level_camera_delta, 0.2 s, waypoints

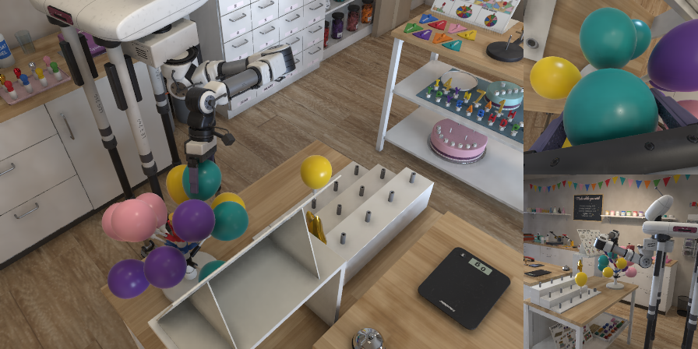R -206 863 865, -8 91 -42, -22 -42 -88, 106. Base. Camera 2004, -3 70 72, 100 5 0

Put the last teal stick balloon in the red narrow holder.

R498501500500500500504 B500500500
